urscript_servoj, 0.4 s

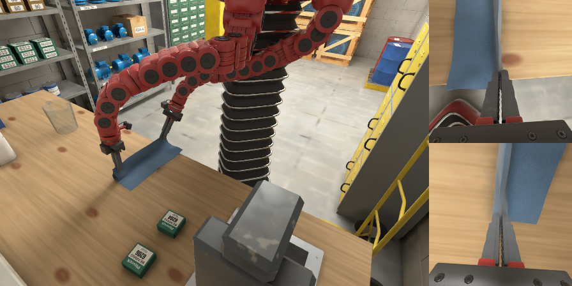R joints 29 30 29 -6 -1 -21 -42, 272 -690 953, -1 -5 -100, 71 71 -5, 3. L joints -121 20 14 5 -6 -19 -121, 100 -512 955, 25 -48 -84, -69 -69 19, 3. Torso joints 848. Camera 976 -476 1583, -77 19 -62, 22 98 2
servoj([0.5068, 0.5210, 0.5104, -0.1048, -0.0101, -0.3655, -0.7391]) # right
rq_move(246) # right
servoj([-2.1114, 0.3520, 0.2502, 0.0948, -0.1043, -0.3387, -2.1130]) # left
rq_move(246) # left
set_torso([0.848])

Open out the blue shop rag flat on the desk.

servoj([0.8167, 0.4714, 0.3618, -0.0728, 0.2269, -0.3914, -0.8374]) # right
rq_move(244) # right
servoj([-1.9638, 0.3805, 0.1269, 0.0150, -0.4073, -0.2311, -1.8325]) # left
rq_move(244) # left
